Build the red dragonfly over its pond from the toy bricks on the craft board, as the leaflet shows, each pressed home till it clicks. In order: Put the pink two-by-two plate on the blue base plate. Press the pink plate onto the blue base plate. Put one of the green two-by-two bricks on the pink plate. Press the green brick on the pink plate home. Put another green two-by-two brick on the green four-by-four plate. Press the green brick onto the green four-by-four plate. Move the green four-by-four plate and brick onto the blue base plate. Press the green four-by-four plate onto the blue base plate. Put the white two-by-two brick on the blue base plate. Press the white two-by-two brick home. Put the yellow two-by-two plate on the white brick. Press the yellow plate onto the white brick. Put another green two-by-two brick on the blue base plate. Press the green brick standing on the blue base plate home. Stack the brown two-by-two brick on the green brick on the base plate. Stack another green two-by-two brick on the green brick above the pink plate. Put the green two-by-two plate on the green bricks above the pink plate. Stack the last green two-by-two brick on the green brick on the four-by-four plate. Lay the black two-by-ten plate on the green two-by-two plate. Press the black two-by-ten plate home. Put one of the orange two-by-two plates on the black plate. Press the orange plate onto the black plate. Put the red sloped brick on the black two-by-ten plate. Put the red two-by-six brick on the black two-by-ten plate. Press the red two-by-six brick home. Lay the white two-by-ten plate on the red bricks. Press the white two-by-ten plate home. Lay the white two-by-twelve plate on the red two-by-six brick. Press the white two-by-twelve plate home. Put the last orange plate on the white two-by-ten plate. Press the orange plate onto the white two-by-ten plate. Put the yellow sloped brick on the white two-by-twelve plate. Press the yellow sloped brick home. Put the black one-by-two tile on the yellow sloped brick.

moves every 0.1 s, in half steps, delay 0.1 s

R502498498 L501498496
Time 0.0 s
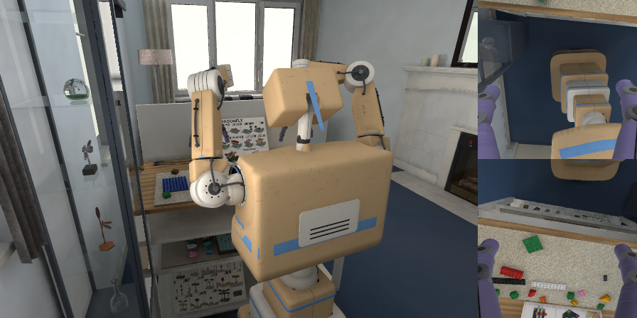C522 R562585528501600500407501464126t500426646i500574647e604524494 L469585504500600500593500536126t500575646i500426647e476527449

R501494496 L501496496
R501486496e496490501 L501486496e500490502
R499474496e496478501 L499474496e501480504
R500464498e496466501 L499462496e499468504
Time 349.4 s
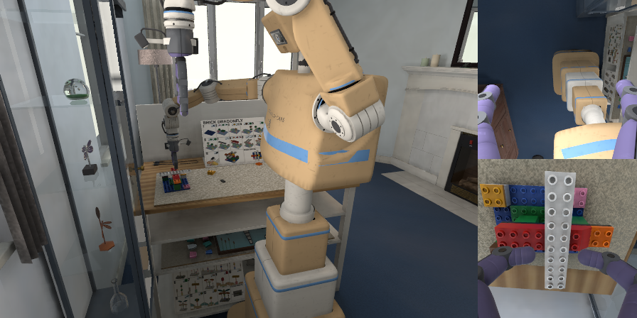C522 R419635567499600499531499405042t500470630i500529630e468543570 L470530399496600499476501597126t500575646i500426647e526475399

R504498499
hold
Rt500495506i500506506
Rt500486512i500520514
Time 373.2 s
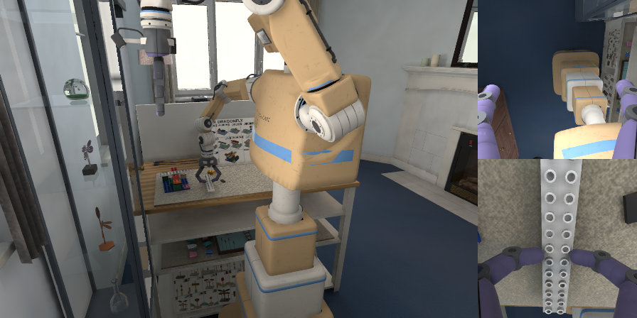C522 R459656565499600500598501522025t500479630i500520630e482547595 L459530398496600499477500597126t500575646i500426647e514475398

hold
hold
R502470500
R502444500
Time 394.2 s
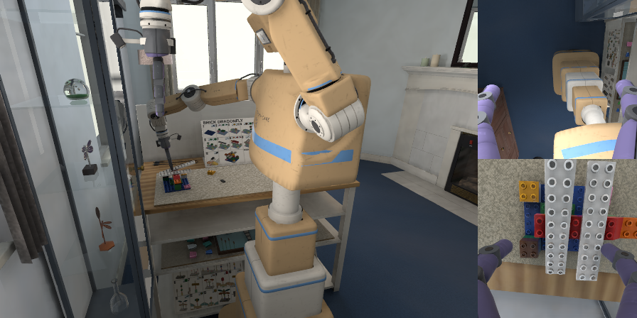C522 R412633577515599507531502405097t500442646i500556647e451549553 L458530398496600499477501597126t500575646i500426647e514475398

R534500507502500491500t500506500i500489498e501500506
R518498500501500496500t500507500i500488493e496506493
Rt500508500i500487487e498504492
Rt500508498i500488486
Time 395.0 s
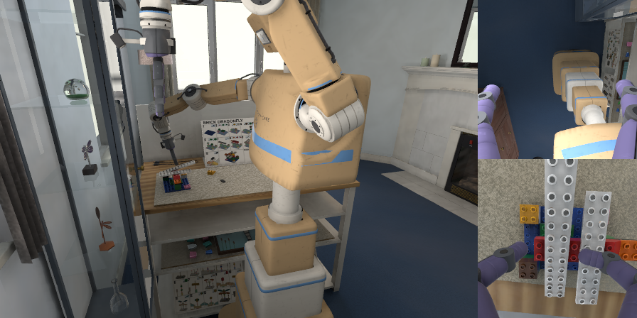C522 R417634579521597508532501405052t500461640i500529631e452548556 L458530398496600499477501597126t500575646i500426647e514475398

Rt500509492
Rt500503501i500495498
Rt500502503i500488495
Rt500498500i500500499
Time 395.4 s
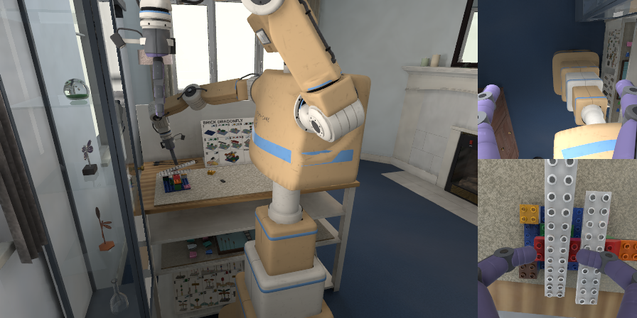C522 R417634579521597508532501405039t500470633i500526630e452548556 L458530398496600499477501597126t500575646i500426647e514475398

Rt500500496i500504501
Rt500500497
R510494498t500502498 B501500500
R514494499i500501501 B503500500
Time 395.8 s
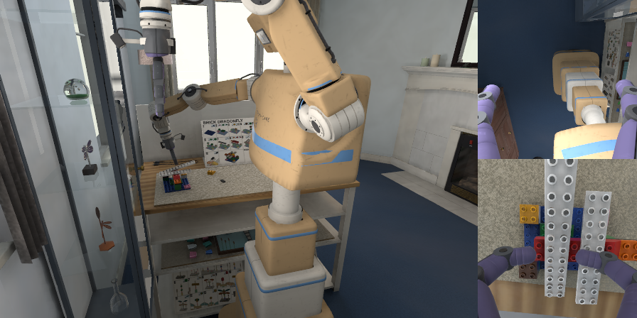C522 R417634579521597508532501405039t500471630i500527630e452548556 L458530398496600499477501597126t500575646i500426647e514475398

R516496499 B505500500
R518496500t500501500 B507500500
R523496501 B509500500
R527496503 B511500500
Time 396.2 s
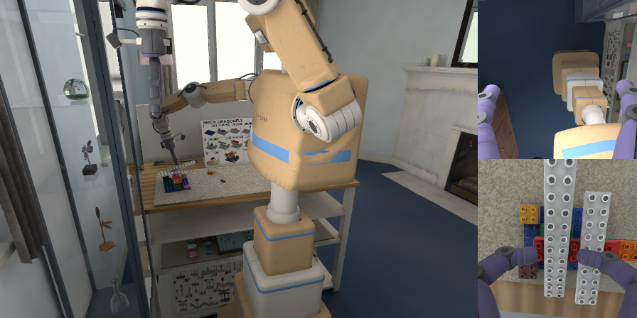C522 R417634579521597508532501405038t500472630i500527631e451546559 L456530398496600499477501597126t500575646i500426647e512475397

R531496504 B512500500
R531496504 B513500500
R534494505 B515500500
R534494505 B516500500
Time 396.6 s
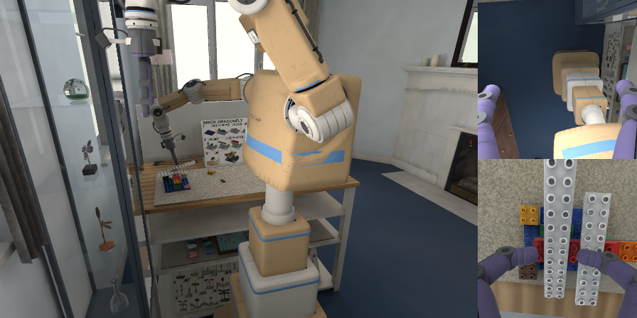C522 R417634579520598509532502405038t500473630i500527631e451543568 L451530397496600499477500597126t500575646i500426647e508475396

R536496507 B516500500
R536498505 B516500500
R538496506 B517500500
R536496505 B517500500
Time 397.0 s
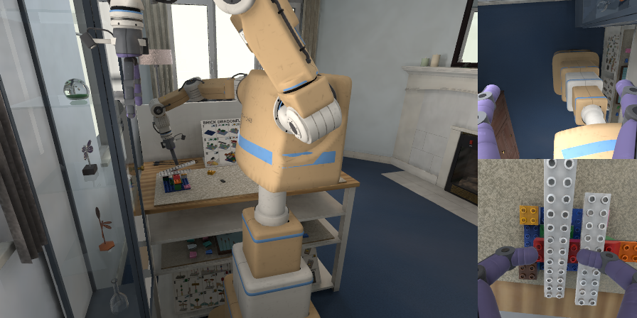C522 R418634579520598509532502405038t500473630i500527631e450542575 L445530395496600499477501597126t500575646i500426647e501475395

R536496505 B517500500
R532496506 B515500500
R532496506 B515500500
R530496506 B514500500
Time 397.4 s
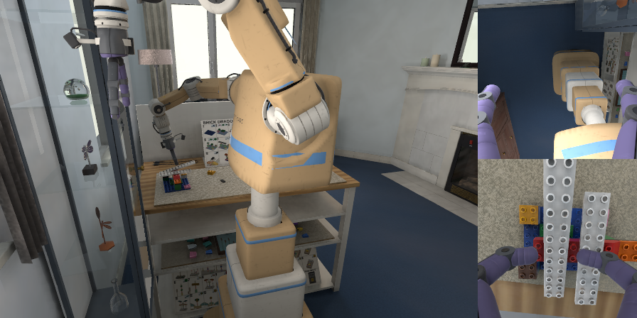C522 R418634579521597509532502405038t500473630i500527631e449541580 L438530393496600499477501597126t500575646i500426647e495475393

R527496503 B512500500
R523496501 B510500500
R521496504 B509500500
R517496503 B507500500
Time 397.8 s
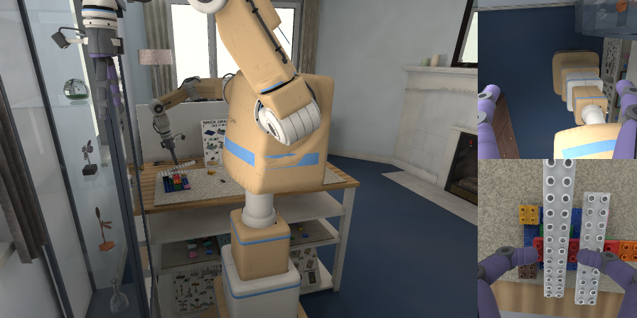C522 R417634579520598508532502405038t500473630i500527631e448541582 L433530392496600499477501597126t500575646i500426647e490475392

R513496501 B505500500
R508496498
hold
hold
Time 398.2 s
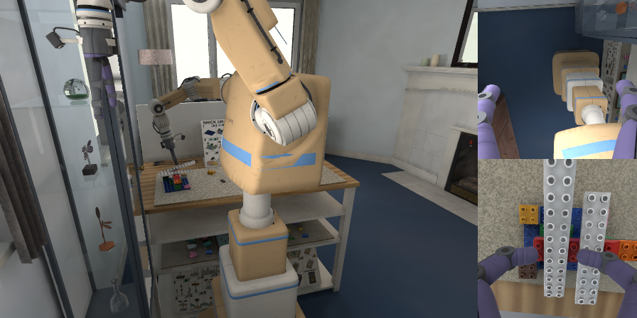C522 R417634579521597508532501405038t500473630i500527631e447540583 L431530392496600499477501597126t500575646i500426647e488475391

hold
hold
R502514500
R502532500
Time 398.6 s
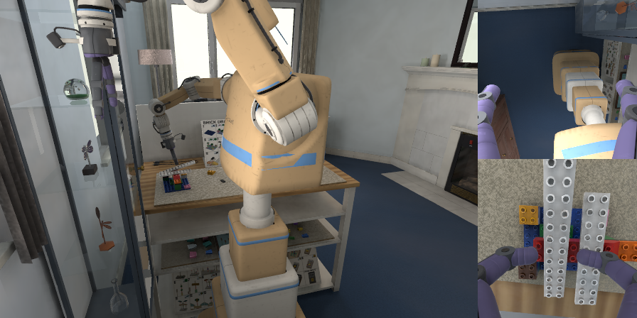C522 R417634579521597508532501405038t500473630i500527631e447540583 L432530392496600499477501597126t500575646i500426647e488475391

R506534501
R508526500
R506512501
R504502499
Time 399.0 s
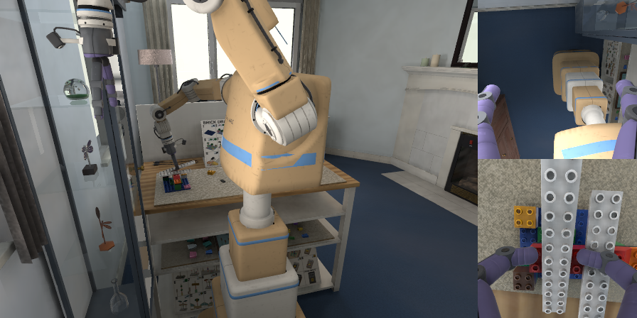C522 R418641579521597508532501405038t500473630i500527631e446543582 L432530392496600499477501597126t500575646i500426647e488475391

hold
Rt500506500i500494500
Rt500502500i500499499
Rt500502499i500496498
Rt500508500i500495500
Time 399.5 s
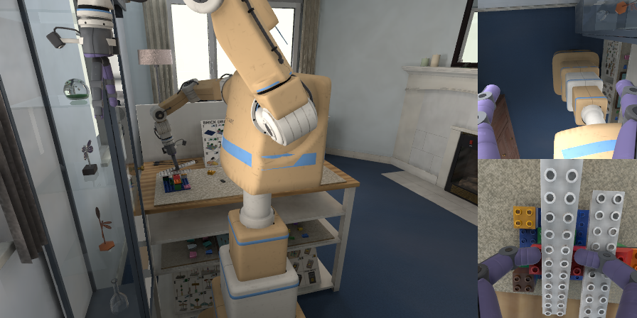C522 R418641579521597508532501405032t500476630i500524631e446544582 L432530392496600499477500597126t500575646i500426647e488475391

Ri500496501
Rt500499501i500496501
Rt500497499i500498499
Rt500499498i500495497
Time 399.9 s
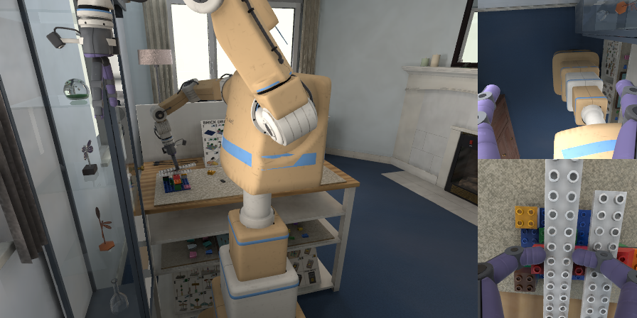C522 R418641579521597508532501405026t500480631i500522631e446544582 L432530392496600499477501597126t500575646i500426647e488475391

hold
Rt500504499i500494498
Ri500494498
Rt500505499i500493498
Rt500505498i500492497
Ri500491497
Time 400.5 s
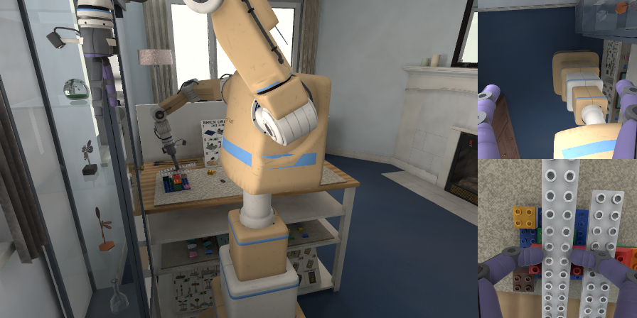C522 R418641579521597508532501405025t500478630i500520630e446544582 L432530392496600499477501597126t500575646i500426647e488475391

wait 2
R502496498501502496500
R500494498504502489500
R499494496505500487500
R499492496505500487500
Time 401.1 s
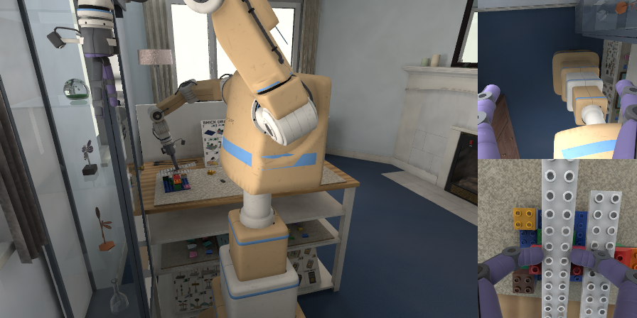C522 R418641579526596509531501405025t500478630i500520631e444544580 L432530392496600498477501597126t500575646i500426647e488475391

R502492498505500487500e467500460
R502490498504500489500e466500462
R500490498504500489500t500507497i500491496e467502458
R500490498506500489500e468510456
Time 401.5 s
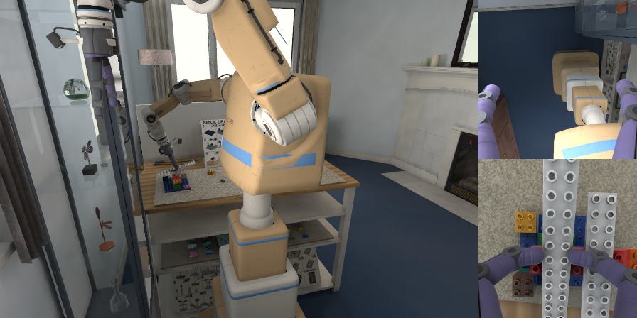C522 R417640579534593512531501405018t500481629i500516629e438545573 L432530392496600499477501597126t500575646i500426647e488475392

R500490498i500495498
R502490498502500498500t500503500i500496499
R504490497t500503500i500497500
R506498499t500503500i500497500
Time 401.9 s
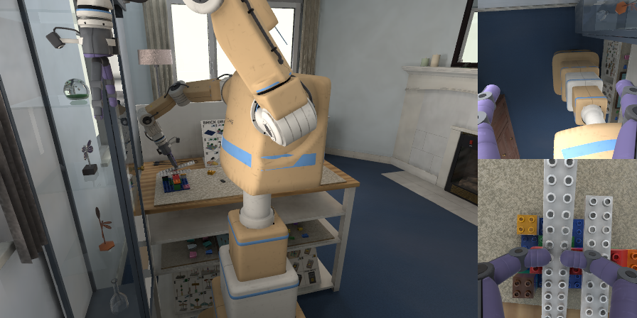C522 R417639579538591514531502405008t500486627i500510627e434545568 L432530392496600499477500597126t500575646i500426647e488475392

Rt500503500
hold
R502496498
hold
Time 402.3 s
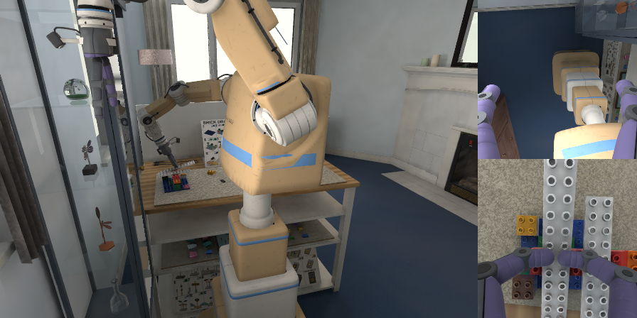C522 R417639579538591514531502405002t500489627i500508627e434545568 L432530392496600499477501597126t500575646i500426647e488475392

Rt500495503i500508504
hold
hold
R504478497499500506500
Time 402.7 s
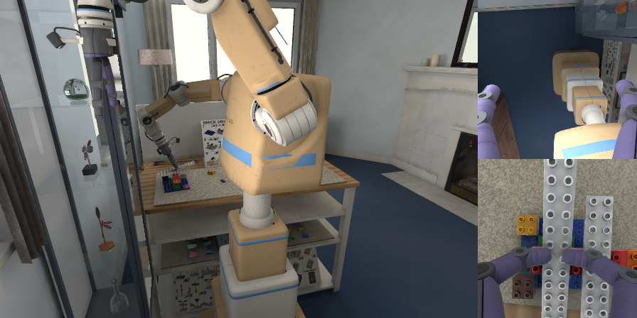C522 R417639579538591514531502405012t500485630i500514630e434545568 L432530392496600499477501597126t500575646i500426647e488475392

R506462499497500515500t500499500
R526456509494500522500e563454579
R550460516494500522500
R558468514494500520500
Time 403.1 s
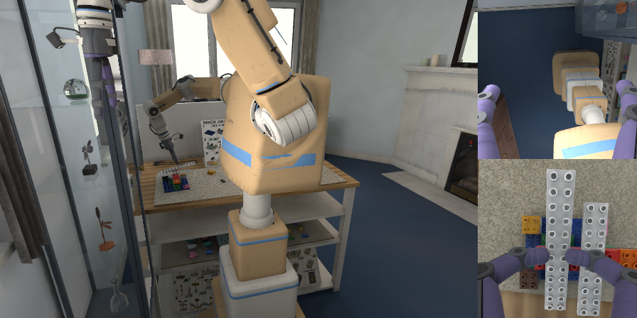C522 R420632580528595512531503405015t500484630i500515631e442539578 L432530392496600499477501597126t500575646i500426647e488475392

R548478513495500517500
R527488504496500511500
R510494500
hold
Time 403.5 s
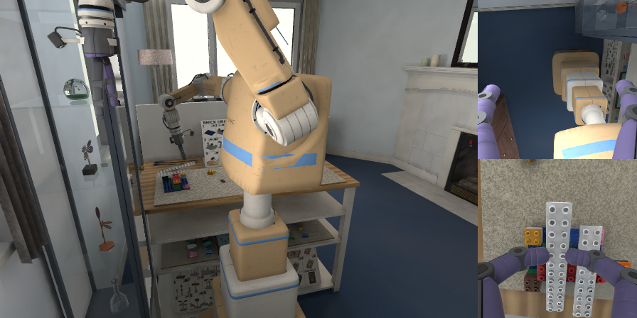C522 R427629582517598509531503405015t500484630i500515631e458537591 L432530392496600499477500597126t500575646i500426647e488475392

hold
hold
hold
R502496500
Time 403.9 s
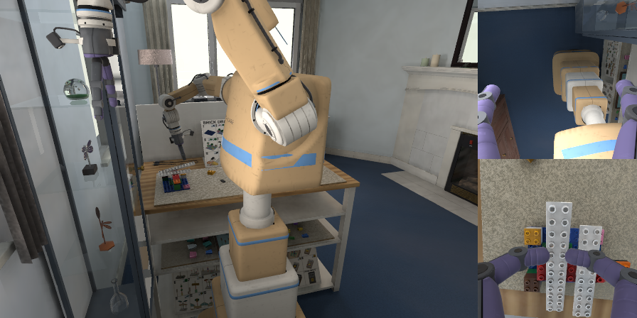C522 R427629582518598509531503405015t500484630i500515631e458537591 L432530392496600499477501597126t500575646i500426647e488475392

R500498500
hold
hold
hold
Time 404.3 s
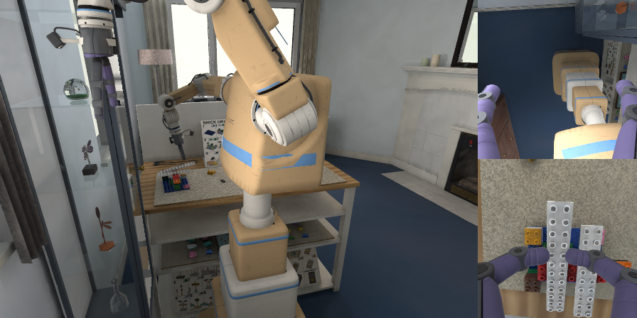C522 R427629583518598509531503405015t500484630i500515631e458537591 L432530392496600499477501597126t500575646i500426647e488475392

hold
Rt500493506i500507506
Rt500478515i500525516
Rt500458517i500540517
Rt500453509i500545509
Rt500468502
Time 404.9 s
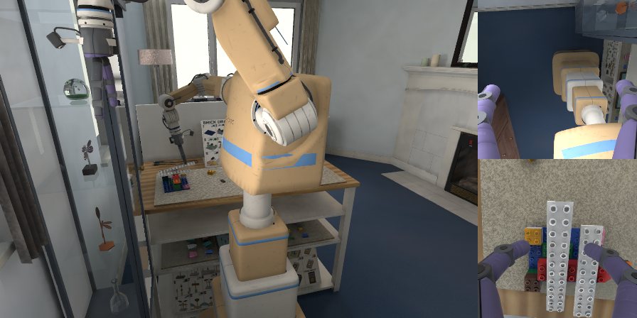C522 R427629583518598509531503405077t500452648i500546648e458537591 L432530392496600499477501597126t500575646i500426647e488475392

hold
Rt500495499i500510498
Rt500497499
hold
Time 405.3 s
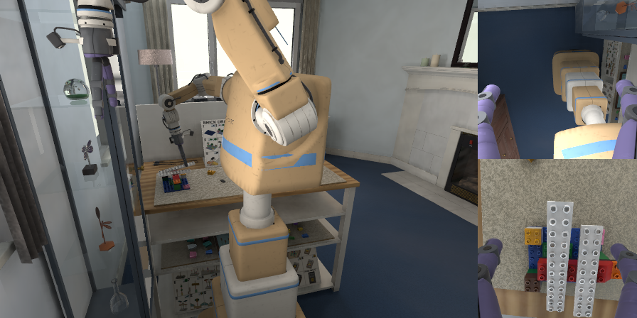C522 R427629583518598509531503405126t500429647i500571647e458537591 L432530392496600499477501597126t500575646i500426647e488475392

Rt500508500i500490500
Rt500513499i500488500
Rt500511499i500489499
Rt500507499i500490499
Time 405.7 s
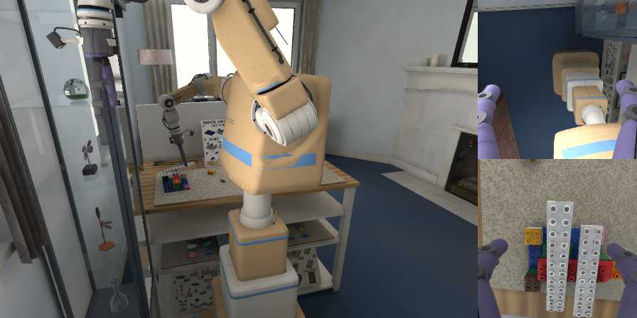C522 R427629583518598509531503405108t500438646i500562647e458537591 L432530392496600499477501597126t500575646i500426647e488475392

Rt500505500i500489500
Rt500505500i500487500
Rt500505500i500487500
Rt500507500i500488500
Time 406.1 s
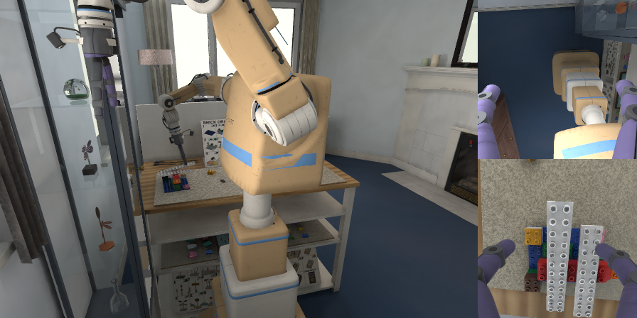C522 R427629583518598509531503405087t500445646i500549647e458537591 L432530392496600499477501597126t500575646i500426647e488475392

Rt500508500i500488500
Rt500508500i500488500
Rt500508500i500488500
Rt500508500i500495500
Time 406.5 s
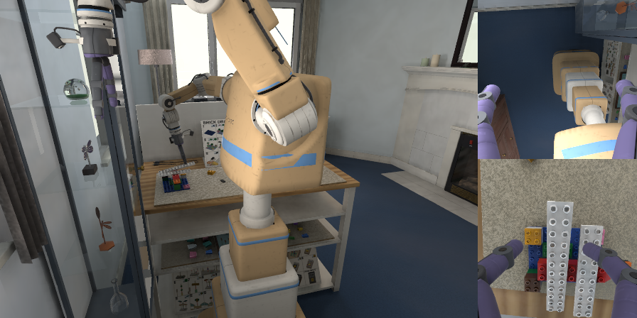C522 R427629583518598509531503405064t500454646i500535647e458537591 L432530392496600499477501597126t500575646i500426647e488475392

Rt500509500i500495500
Rt500512500i500496500
Rt500511500
Rt500505499i500491498
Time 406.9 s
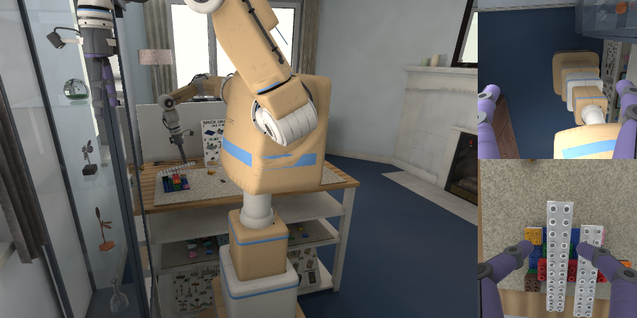C522 R427629583518598509531503405045t500467646i500528647e458537591 L432530392496600499477501597126t500575646i500426647e488475392

Rt500502500i500499500
Rt500506499i500493499
Rt500502500i500503501
hold
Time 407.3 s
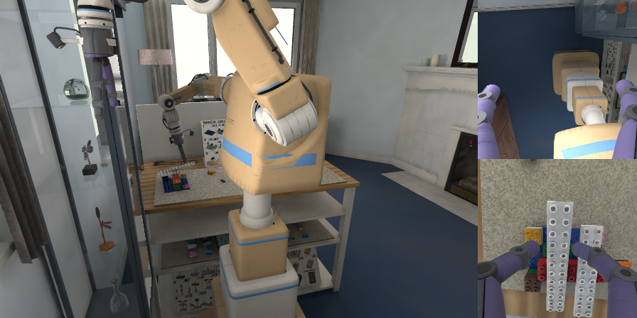C522 R427629583518598509531503405033t500473646i500523646e458537591 L432530392496600499477501597126t500575646i500426647e488475392

hold
hold
hold
R507514496
R509532496498500502500
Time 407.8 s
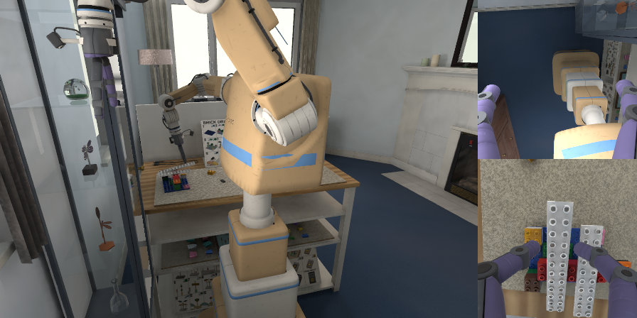C522 R427629583518598509531503405037t500473646i500526647e458537591 L432530392496600499477501597126t500575646i500426647e488475392

R510534498497500505500
R510528500
R508514500
hold
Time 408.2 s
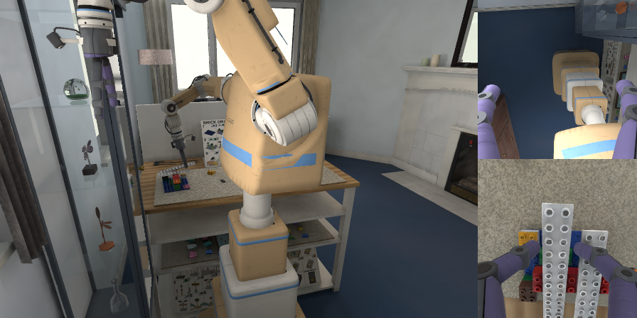C522 R428636582516598508531502405037t500473646i500526647e459539591 L432530392496600499477501597126t500575646i500426647e488475392

R502496498
Rt500505500i500494500
Rt500511500i500488500
Rt500511500i500488500
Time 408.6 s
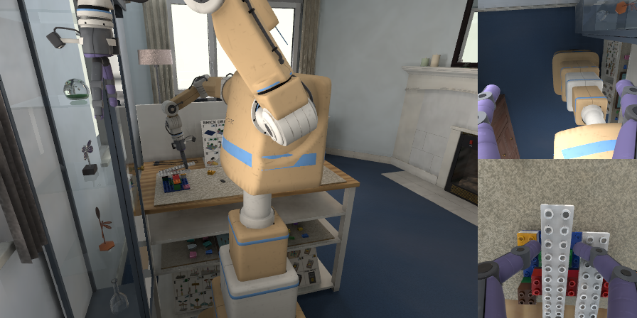C522 R428637582516598507531502405032t500475646i500524647e459539591 L432530392496600499477500597126t500575646i500426647e488475392

Rt500500499i500498499
Rt500505497i500489495
Rt500511495i500480491
Rt500515494i500478490
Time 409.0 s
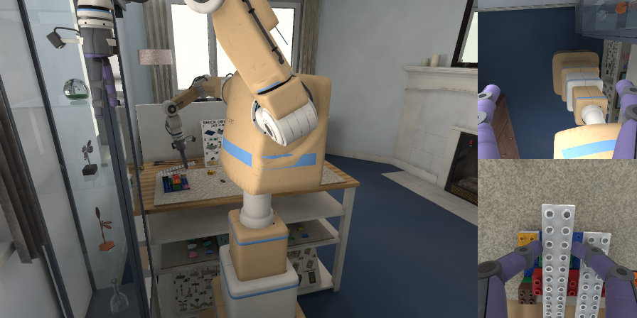C522 R429637582516598507531502405027t500477646i500521646e459539591 L432530392496600499477501597126t500575646i500426647e488475392

Rt500517494i500477490
Ri500478491
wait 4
R502498498
hold
hold
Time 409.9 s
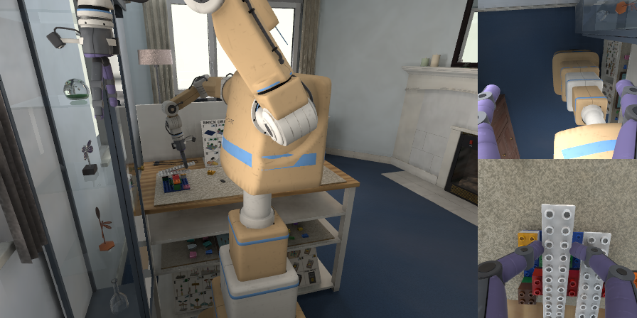C522 R428637582516598507531502405026t500478645i500520646e458539591 L432530392496600499477501597126t500575646i500426647e488475392

hold
R500492498501500496500
R497488496504500489500
R497486496505500485500
R497486496505500485500
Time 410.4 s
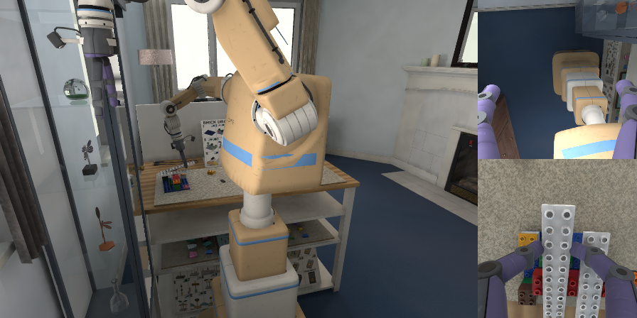C522 R428636582519598508531502405026t500478645i500520646e456539589 L432530392496600499477501597126t500575646i500426647e488475392

R498486498505500485500
R497486496505500485500
R497488496505500487500
R499488496506500489500
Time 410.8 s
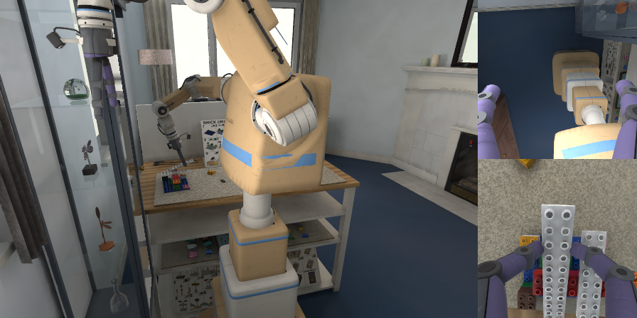C522 R427634582530595511531502405026t500478645i500520646e448539583 L432530392496600498477501597126t500575646i500426647e488475392

R502490498503500493500
R502490498
R502490500
R502488498
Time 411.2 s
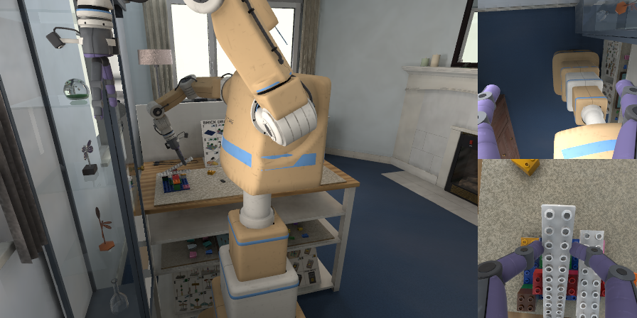C522 R426633582535593513531502405026t500478645i500520646e444539580 L432530392496600499477501597126t500575646i500426647e488475392

hold
hold
hold
R504492499t500522491i500469486
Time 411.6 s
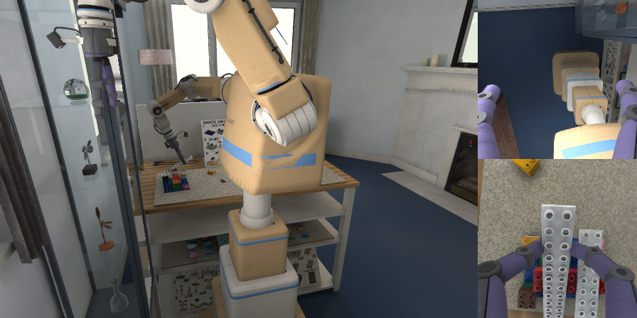C522 R426632581535593513531502405026t500478645i500520646e444539580 L432530392496600499477501597126t500575646i500426647e488475392

R504490499499500504500t500524490i500467484
R504498499495500515500
R504508499491500526500
R504516499488500533500
